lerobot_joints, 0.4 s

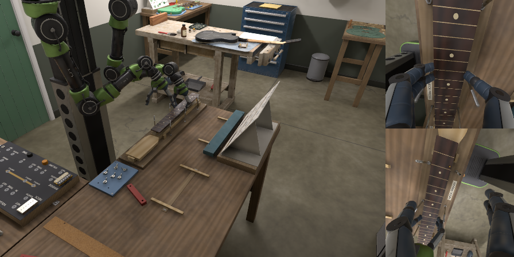R joints -60 5 115 -24 -88 -147, 336 143 1035, 0 0 -100, -93 -37 0, 126, tips 0 -75 146, 12 74 147, -12 74 147. L joints 19 -21 126 14 -67 161, 377 290 946, -1 -4 -100, 100 0 -1, 51, tips 0 34 145, 12 -34 146, -12 -34 147. Torso joints 744. Base. Camera 1113 -940 1787, -38 73 -57, 88 48 2
{"right_j1.pos": -60.5, "right_j2.pos": 5.4, "right_j3.pos": 115.4, "right_j4.pos": -23.5, "right_j5.pos": -87.8, "right_j6.pos": -147.5, "right_grip.pos": 100, "right_thumb_x.pos": 0.0, "right_thumb_y.pos": -74.8, "right_thumb_z.pos": 145.6, "right_index_x.pos": 11.5, "right_index_y.pos": 73.6, "right_index_z.pos": 146.7, "right_middle_x.pos": -11.5, "right_middle_y.pos": 74.1, "right_middle_z.pos": 146.8, "left_j1.pos": 18.6, "left_j2.pos": -21.5, "left_j3.pos": 125.7, "left_j4.pos": 14.4, "left_j5.pos": -67.0, "left_j6.pos": 161.1, "left_grip.pos": 41, "left_thumb_x.pos": 0.0, "left_thumb_y.pos": 34.0, "left_thumb_z.pos": 144.6, "left_index_x.pos": 11.5, "left_index_y.pos": -34.4, "left_index_z.pos": 146.3, "left_middle_x.pos": -11.5, "left_middle_y.pos": -34.5, "left_middle_z.pos": 146.5, "t1.pos": 743.7, "forward.pos": 0.0, "left.pos": 0.0, "turn_left.pos": 0.0}

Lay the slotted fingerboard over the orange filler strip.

{"right_j1.pos": -60.5, "right_j2.pos": 5.4, "right_j3.pos": 115.4, "right_j4.pos": -23.5, "right_j5.pos": -87.8, "right_j6.pos": -147.5, "right_grip.pos": 100, "right_thumb_x.pos": 0.0, "right_thumb_y.pos": -74.8, "right_thumb_z.pos": 145.9, "right_index_x.pos": 11.5, "right_index_y.pos": 73.1, "right_index_z.pos": 147.3, "right_middle_x.pos": -11.5, "right_middle_y.pos": 74.2, "right_middle_z.pos": 146.8, "left_j1.pos": 18.8, "left_j2.pos": -21.8, "left_j3.pos": 124.9, "left_j4.pos": 14.7, "left_j5.pos": -66.0, "left_j6.pos": 160.6, "left_grip.pos": 29, "left_thumb_x.pos": 0.0, "left_thumb_y.pos": 3.2, "left_thumb_z.pos": 134.9, "left_index_x.pos": 11.5, "left_index_y.pos": -6.9, "left_index_z.pos": 138.6, "left_middle_x.pos": -11.5, "left_middle_y.pos": -6.8, "left_middle_z.pos": 138.5, "t1.pos": 743.8, "forward.pos": 0.0, "left.pos": 0.0, "turn_left.pos": 0.0}
